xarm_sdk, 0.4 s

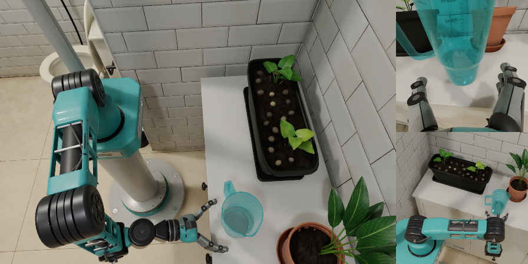R 402 -352 49, 96 10 -27, 11 -99 -1, 106, tips 0 -70 118, 19 69 119, 0 69 119, -19 69 119. Camera 361 -487 861, -1 49 -87, 100 -4 -3
arm.set_servo_cartesian([402.3, -351.7, 48.9, -178.9, -74.3, 4.9])
arm.set_gripper_position(850)
arm.move_thumb(0.0, -69.9, 117.9)
arm.move_index(19.3, 69.2, 119.1)
arm.move_middle(0.0, 68.7, 119.3)
arm.move_ring(-19.3, 68.8, 119.2)

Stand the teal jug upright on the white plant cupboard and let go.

arm.set_servo_cartesian([340.6, -358.3, 110.4, -179.0, -71.0, 5.4])
arm.move_thumb(0.0, -70.7, 117.5)
arm.move_index(19.3, 69.5, 118.9)
arm.move_middle(0.0, 69.0, 118.8)
arm.move_ring(-19.3, 69.1, 119.0)
